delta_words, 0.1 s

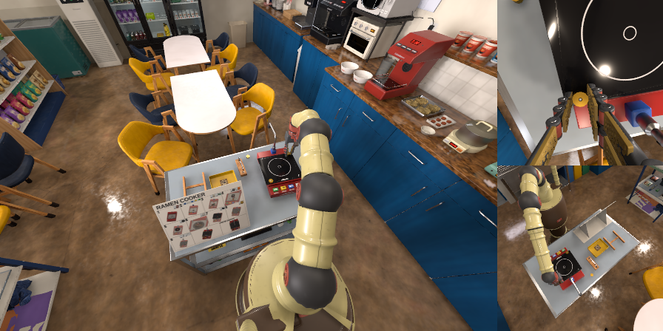R 274 916 795, 0 100 0, -100 0 -8, 24. Base. Head -19 53. Camera 1015, 0 80 60, 100 0 0

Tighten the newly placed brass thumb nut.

R left 1 cw 7 close 9 B500500500
